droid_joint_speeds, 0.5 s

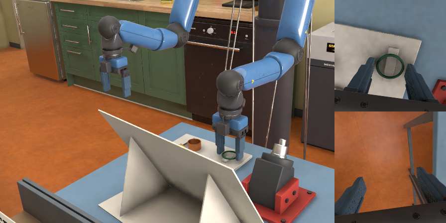R joints 6 20 93 0 -113 -6, 543 -261 929, 0 0 -100, 0 100 0, 94. L joints -3 13 82 0 -95 3, 515 194 811, 0 0 -100, 0 100 0, 57. Torso joints 725. Camera 1465 814 1449, -68 -62 -40, -65 76 -6

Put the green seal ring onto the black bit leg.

[0.00, 0.00, 0.00, 0.00, 0.00, 0.00, 0.00, 0.00, 0.01, -0.02, 0.00, 0.01, 0.00, 0.54, 0.000]
